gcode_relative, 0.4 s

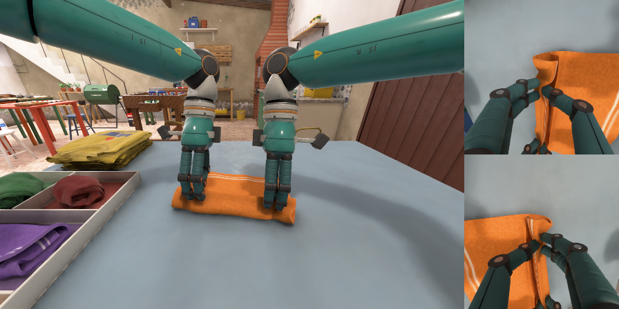R 454 -79 41, -30 4 -95, -94 15 30, 0, tips 0 -11 145, 12 6 148, -12 4 147. L 480 70 42, -30 5 -95, 94 -15 -30, 1, tips 0 8 144, 12 -11 146, -12 -9 146. Base. Head 0 24. Camera 201 0 250, 91 0 -41, 0 -100 0

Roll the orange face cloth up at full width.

T1 G91 G1 X13.7 Y-3.0 Z-8.5 A0.6 B3.9 C0.0 S0.0
T2 G91 G1 X15.5 Y-1.4 Z-8.1 A0.7 B3.9 C0.1 S0.0
